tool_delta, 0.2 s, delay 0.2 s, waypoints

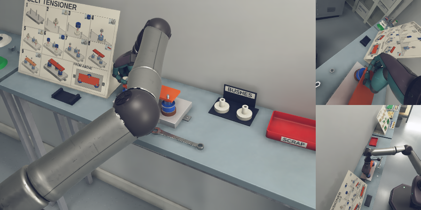R -137 683 930, 1 100 0, -91 0 42, 2, tips 19 34 106, 18 57 108, 7 45 63, -10 43 56, -22 41 51. Base. Camera 1641, -4 64 77, 100 6 0

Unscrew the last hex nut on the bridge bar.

R499499501499501488498t500509495i502490494m500500500r500499500l500500500 B500500500
